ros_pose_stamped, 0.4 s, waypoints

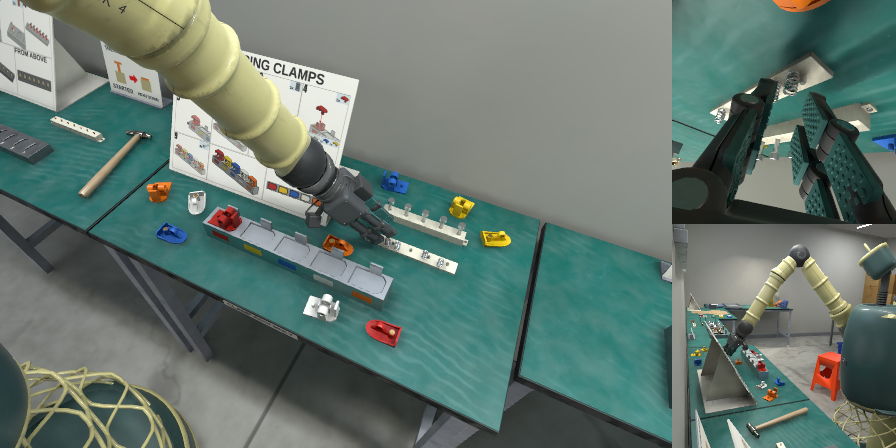R 796 -320 51, 46 -45 -76, 70 72 -1, 24. Base. Camera 377 -571 637, 48 42 -77, 67 -74 1
pose: {position: {x: 0.7957, y: -0.3196, z: 0.0507}, orientation: {x: 0.353, y: 0.871, z: -0.133, w: 0.316}}
gripper: {position: 0.0241}
base: {forward: 0.0000, left: 0.0000, turn_left: 0.000}

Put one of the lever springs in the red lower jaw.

pose: {position: {x: 0.7958, y: -0.3199, z: 0.0434}, orientation: {x: 0.353, y: 0.870, z: -0.133, w: 0.316}}
base: {forward: -0.0001, left: 0.0000, turn_left: 0.000}
